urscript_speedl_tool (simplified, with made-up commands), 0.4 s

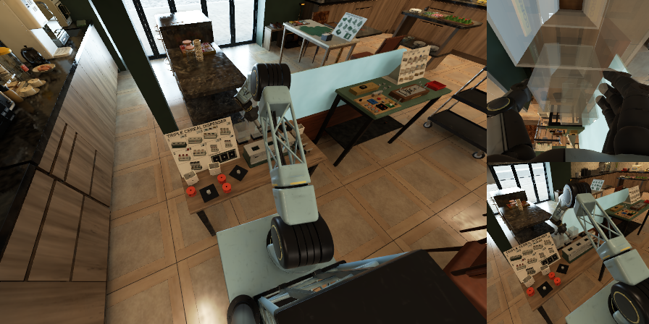R 102 813 951, 39 91 16, -39 0 92, 121, tips 0 -74 176, 30 71 178, 0 71 178, -30 71 179. Base. Camera 938, 0 80 60, 100 0 0

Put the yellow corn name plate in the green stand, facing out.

speedl(in_tool([0.005, 0.000, 0.009, 0.00, 0.00, 0.00]), a=5)
rq_move(60)
set_thumb([0.000, 0.013, 0.000])
set_index([0.000, -0.010, 0.000])
set_middle([0.000, -0.006, 0.000])
set_ring([0.000, -0.005, 0.000])
set_base([0.000, 0.000, 0.000])
